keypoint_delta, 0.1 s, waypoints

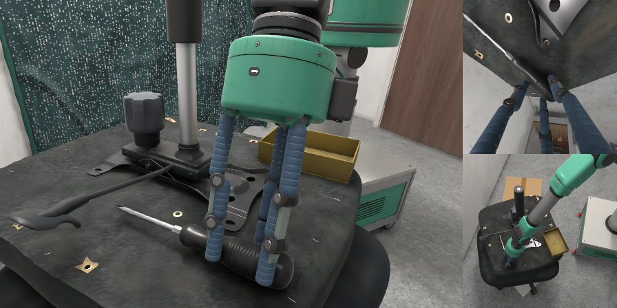R 22 212 219, -14 93 -33, 52 35 78, 50. Camera 829, 1 43 90, 100 -3 0

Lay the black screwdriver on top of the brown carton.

R560485510501503509494497494
